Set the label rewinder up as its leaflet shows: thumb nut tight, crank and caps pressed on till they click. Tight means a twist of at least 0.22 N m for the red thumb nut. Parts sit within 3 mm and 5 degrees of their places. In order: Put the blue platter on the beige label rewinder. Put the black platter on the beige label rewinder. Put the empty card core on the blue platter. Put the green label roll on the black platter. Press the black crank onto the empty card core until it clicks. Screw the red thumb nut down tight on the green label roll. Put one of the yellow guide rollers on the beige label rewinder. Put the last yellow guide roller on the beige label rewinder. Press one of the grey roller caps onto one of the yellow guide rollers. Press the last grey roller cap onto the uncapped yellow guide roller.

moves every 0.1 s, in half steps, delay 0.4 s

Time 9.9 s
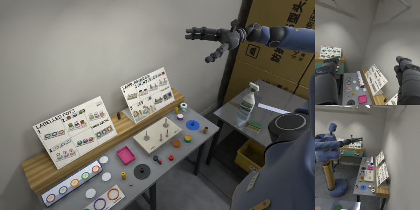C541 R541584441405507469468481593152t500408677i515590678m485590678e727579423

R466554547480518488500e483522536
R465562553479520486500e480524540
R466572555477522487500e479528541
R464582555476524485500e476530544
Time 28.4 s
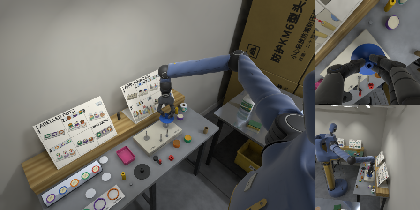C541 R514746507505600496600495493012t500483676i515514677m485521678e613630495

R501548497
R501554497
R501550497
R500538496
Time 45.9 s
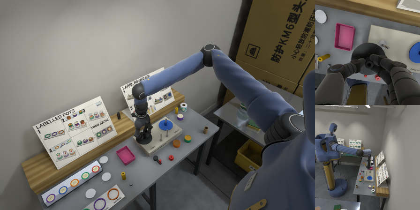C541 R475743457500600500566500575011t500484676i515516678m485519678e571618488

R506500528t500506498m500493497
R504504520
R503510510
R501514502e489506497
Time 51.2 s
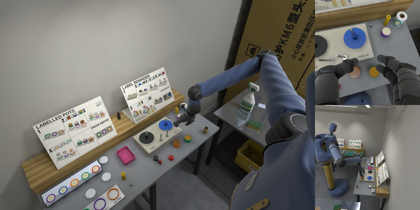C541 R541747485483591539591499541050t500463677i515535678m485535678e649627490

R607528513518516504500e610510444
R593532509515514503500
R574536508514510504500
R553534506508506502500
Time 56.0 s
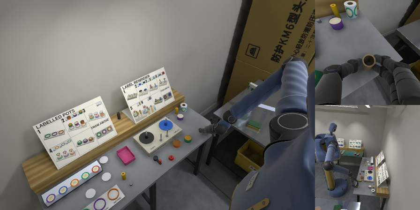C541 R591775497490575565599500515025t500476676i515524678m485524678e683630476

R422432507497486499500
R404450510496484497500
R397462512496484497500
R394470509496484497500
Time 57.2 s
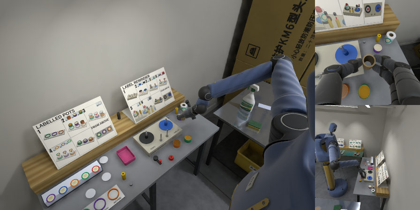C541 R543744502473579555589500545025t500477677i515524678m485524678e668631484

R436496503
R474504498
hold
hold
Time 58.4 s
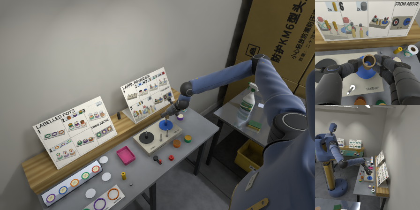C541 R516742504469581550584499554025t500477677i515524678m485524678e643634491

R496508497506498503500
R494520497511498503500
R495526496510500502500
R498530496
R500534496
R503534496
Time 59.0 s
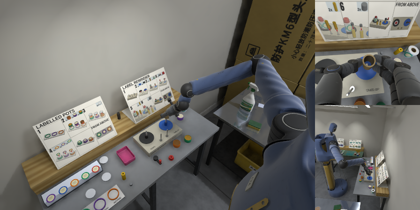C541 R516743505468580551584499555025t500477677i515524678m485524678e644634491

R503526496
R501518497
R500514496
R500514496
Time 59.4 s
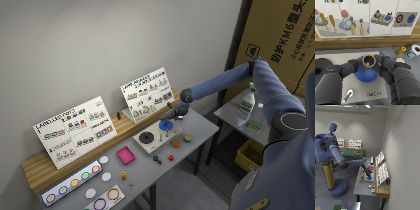C541 R515751504467577554584497555025t500477677i515524678m485524678e641637491

R500520496
R501526497
R501526497e494506501
R503520496e496502502
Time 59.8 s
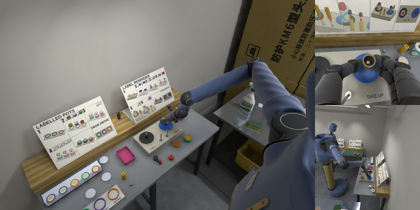C541 R515756505467577554584497554025t500477677i515524678m485524678e640639491

R501508497501500502500
hold
hold
hold
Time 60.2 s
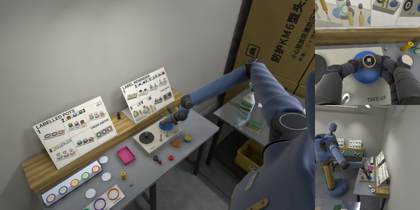C541 R515762504467577554584497555025t500477677i515524678m485524678e639641492

hold
hold
R504496498
Rt500504499i500496499m500494498
hold
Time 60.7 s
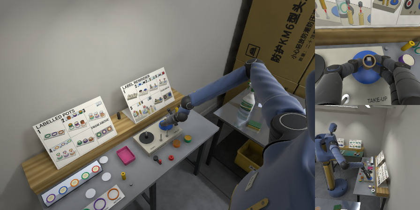C541 R515763504467577555584498555025t500477677i515524678m485524678e638641492

hold
Rt500502499i500498499m500498499
Rt500501500i500501500m500501500
Rt500499500i500502500m500502500
Rt500498500i500503500m500503500
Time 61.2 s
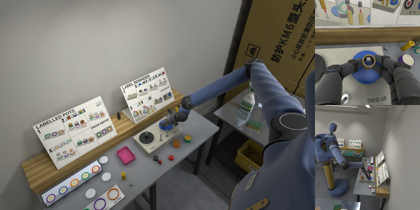C541 R515763505467577555584498555025t500476677i515524678m485524678e639641492

Rt500496499i500504500m500504500
Rt500491499i500508500m500508500
Rt500484500i500515500m500515500
Rt500482500i500517500m500516500
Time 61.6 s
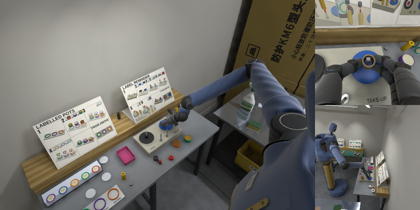C541 R515763505467577555584498555027t500475677i515524678m485525678e639641492

hold
Rt500494500m500506500
hold
hold
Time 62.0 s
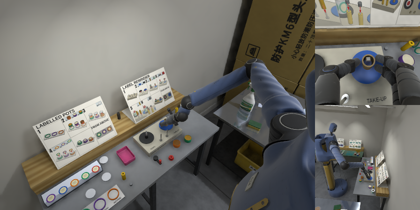C541 R515763505467577555584498555046t500465676i515533678m485534678e639641492

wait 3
R500494496
R502484492
R509466484
R515442474500502500500
R520420465497506499500
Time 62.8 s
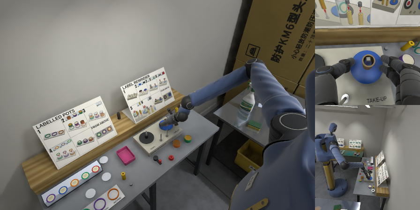C541 R515763505467577555584498555070t500453677i515545678m485545678e639641492

R526422484496512497500
R534448525495520496500
R541476560494524497500
R548498581493526495500
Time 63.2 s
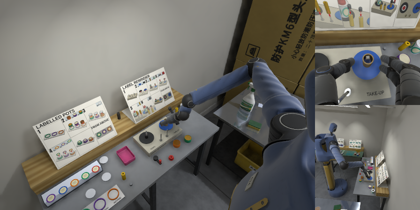C541 R517756502467577555584498554070t500453677i515545678m485545678e642639491

R551508588493528495500e513490500
R551510588492528498500e512490498
R550510586493528499500
R549510587493528499500
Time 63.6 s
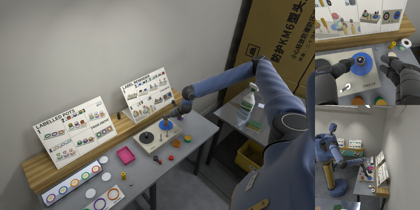C541 R524745506474579555590499544070t500453677i515545678m485545678e645635491

R549510587492528498500
R551516588492528498500
R550518586494526501500
R549522583494524501500
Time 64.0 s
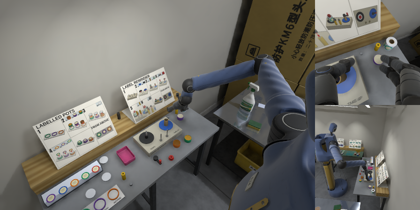C541 R534748524485583554596499527070t500453677i515545678m485545678e648634490

R543526572496520500500
R534526559497514499500e482504505
R526522541498510501500
R518516525
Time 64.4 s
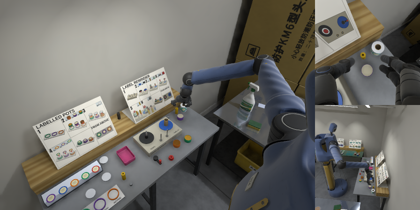C541 R546753546498587550600500504070t500453677i515545678m485545678e649634490

R511512512
R508506507
R504502503
hold
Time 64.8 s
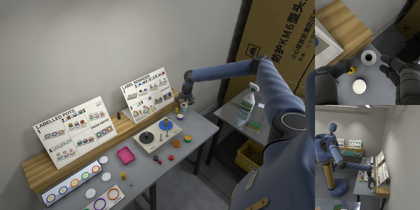C541 R554759560504589546600500492070t500453677i515545678m485545678e646635490

hold
hold
R499520498
R498542501
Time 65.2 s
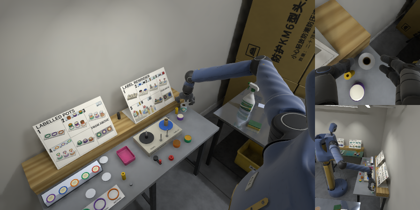C541 R556762562504588546600500492070t500453677i515545678m485545678e646636490

R498554505
R498550505
R499538503
R503524501
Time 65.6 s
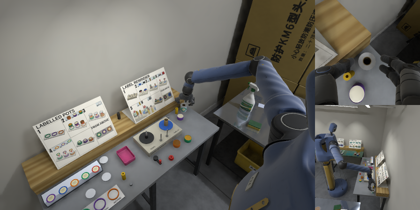C541 R556765562504589546600500492070t500453677i515545678m485545678e645636491

R502512499
R499506498
hold
R501498497
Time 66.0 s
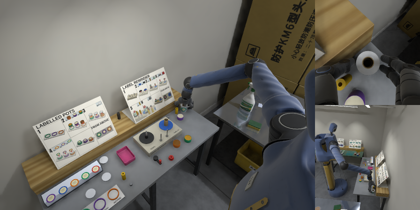C541 R555776564504589546600500492070t500453677i515545678m485545678e641640491

hold
hold
Rt500504500i500496500m500496500
Rt500505500i500495500m500495500
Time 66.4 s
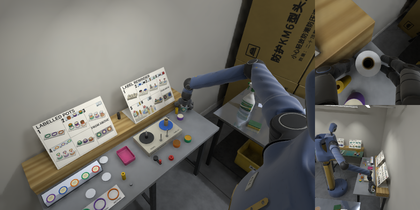C541 R555778565504588547600500492070t500453677i515545678m485545678e640642491

Rt500505500i500495500m500495500
Rt500505500i500495500m500495500
Rt500505500i500495500m500495500
Rt500505500i500495500m500495500
Rt500501500i500495500m500499500
Rt500501500i500499500m500499500
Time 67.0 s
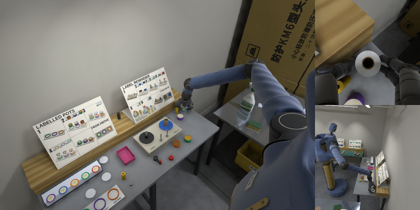C541 R555778564504588547600500492062t500457677i515541678m485541678e640641491

Rt500508498i500496499m500494499
Rt500515496i500491498m500489497
Rt500519495i500487497m500485497
R501490497
R501480497t500518496i500487497m500485497
R500460496
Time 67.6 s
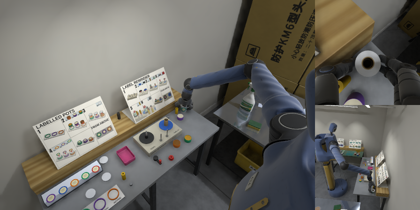C541 R555778564504588547600500492054t500461677i515537678m485538678e640641491

R496442493
R492418489500494500500
R488402482500486500500
R476402467500482500500
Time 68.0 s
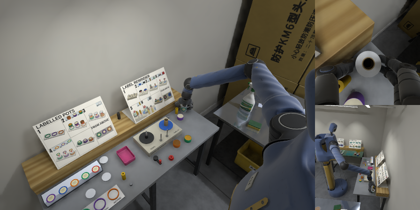C541 R555777565504588547600500492051t500463676i515536678m485537678e641641491

R463416452499480498500e511476499
R447434435499480498500
R438452426499478498500
R434468419499476498500
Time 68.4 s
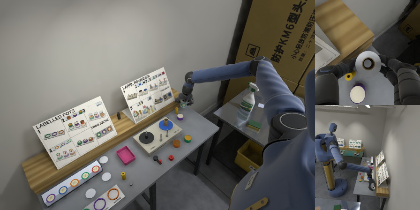C541 R553761562501588547600501497051t500463676i515536678m485537678e648636490

R433474416500476500500
R432482414500476500500
R433486416498476501500
R433486416498476501500
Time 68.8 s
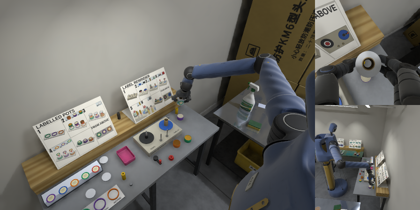C541 R543747550494588547599500513051t500463676i515536678m485537678e649632490

R434484418500476500500e466496509
R433486416500474500500
R433484416498474501500
R434486415497476499500
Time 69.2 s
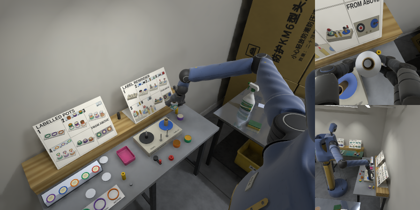C541 R528743532486588545595500531051t500463676i515536678m485537678e645633491

R434486418497476499500
R430486415498476501500
R434486418500478500500e444500505
R435490417500478500500e441498504
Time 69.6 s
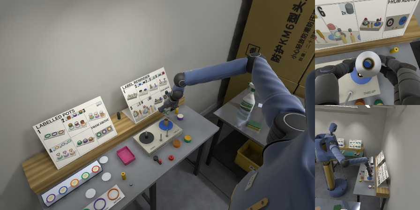C541 R513741514478588541588500548051t500463676i515536678m485537678e636633493

R434492418500480500500
R435498417498480501500
R439504424498484501500
R453510441500490500500
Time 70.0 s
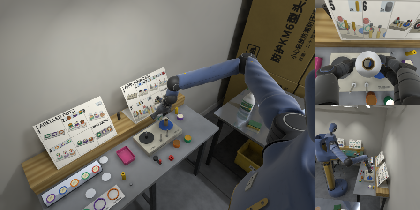C541 R498738496471589536578500563051t500463676i515536678m485537678e624633494

R469512458500494500500
R485508476
hold
hold
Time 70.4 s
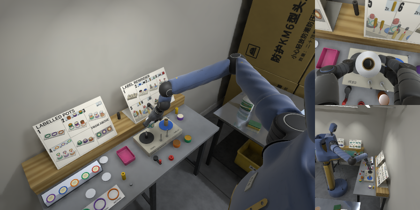C541 R484739479466589532568500573051t500463676i515536678m485537678e609635494

hold
hold
hold
hold
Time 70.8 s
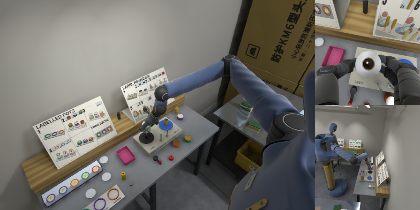C541 R480741474466589531566500575051t500463676i515536678m485537678e604637494

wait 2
R497506499499500498500
R494518501497500495500
R496528500e487510498
R499530498e495508498
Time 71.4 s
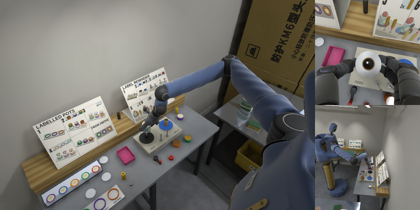C541 R480741474466589531566500575051t500463676i515536678m485537678e604637494

R501534497
R503536496
R503530496
R503520496
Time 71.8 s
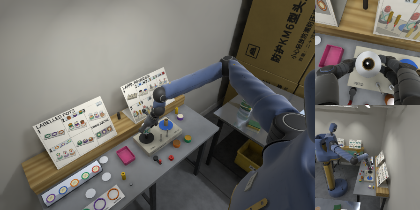C541 R479746475468590529566499575051t500463676i515536678m485537678e601638494

R501514497
R501512497
R501520497
R501526497
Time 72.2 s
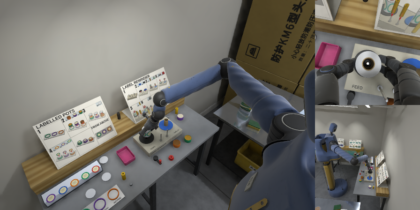C541 R479754475468590529566499575051t500463676i515536678m485537678e600641493

R501526497
R501520497
R503510496
hold
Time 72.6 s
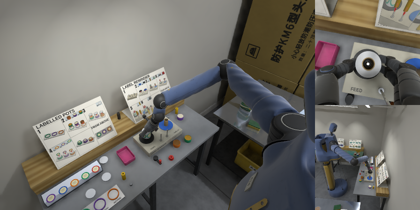C541 R479759475468590529566499575051t500463676i515536678m485537678e600643493

R503496496
hold
Rt500513497i500490498m500488497
Rt500504499i500497499m500496499
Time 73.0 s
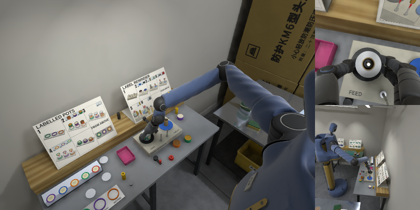C541 R479763475468590529566499575051t500463676i515536678m485537678e599645493

Rt500499500i500501500m500501500
Rt500498500i500502500m500502500
Rt500497500i500503500m500503500
Rt500496500i500504500m500504500
Rt500489500i500511500m500511500
Rm500509500
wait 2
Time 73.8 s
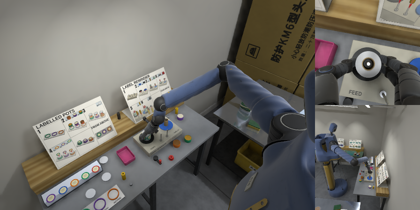C541 R479763475468590529566499575057t500460676i515538678m485540678e600645493

hold
hold
hold
R501494497
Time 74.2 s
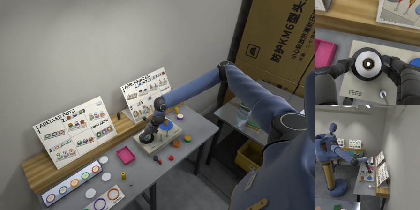C541 R479763475468590529566499575077t500449676i515549678m485550678e600645493

R501490497
R507474492
R511456487
R512446484500504500500
R512446484499510498500
R510456488498520496500e475478500
R505466488497532495500
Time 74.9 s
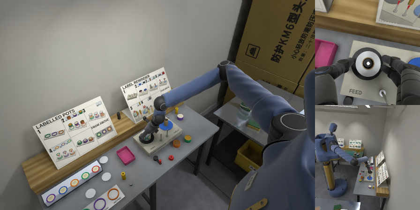C541 R479761474468590529566499575077t500449676i515549678m485550678e600644493

R503468489497536495500
R502468490495538496500e444474493
R502472490495538496500e438448494
R502470490495538496500e432436491
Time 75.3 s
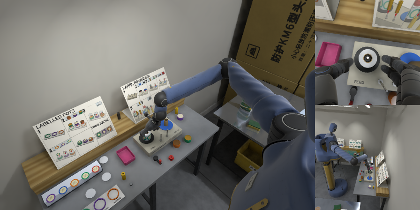C541 R482751472470590531572500570078t500449676i515549678m485550678e600640493

R502470490495538496500e434434490
R502472490495538496500e440430485
R500470491495538496500e438426481
R502478490495538496500e444436480
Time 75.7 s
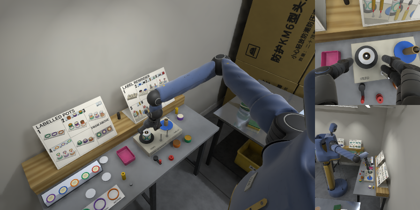C541 R483745470481592534588501548078t500449676i515549678m485550678e588633492

R501476488495536498500e450436479
R504484482495536498500e455440479
R507490478495536498500e460456480
R507498478495538498500e470480486
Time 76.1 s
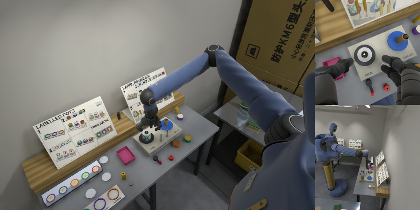C541 R484740469491593535597500525078t500449676i515549678m485550678e575618489

R508502480493538499500e480504492
R508506482494536501500e490514498
R508508482496536500500
R506510481496536500500
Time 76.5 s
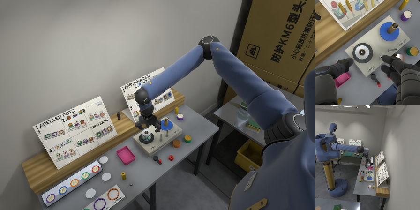C541 R485737466502595532600500494078t500449676i515549678m485550678e566605485

R504510482496536502500e493510499
R507508483495536503500e490490494
R507508483495536503500e490492494
R506508486496536502500
